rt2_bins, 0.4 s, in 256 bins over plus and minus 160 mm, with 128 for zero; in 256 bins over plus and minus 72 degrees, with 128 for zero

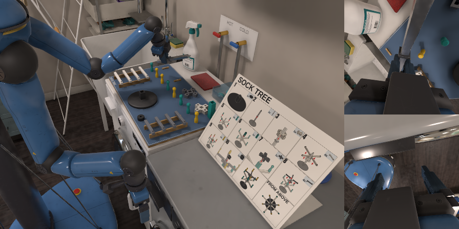R 298 -420 768, 0 0 -100, 0 -100 0, 94. L 670 157 983, 35 27 -90, -72 -54 -44, 13. Base. Camera 173 -928 1570, 35 71 -62, 90 -44 0

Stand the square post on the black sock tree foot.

0 128 128 128 128 128 128 0 70 89 140 95 101 160 254 128 128 128
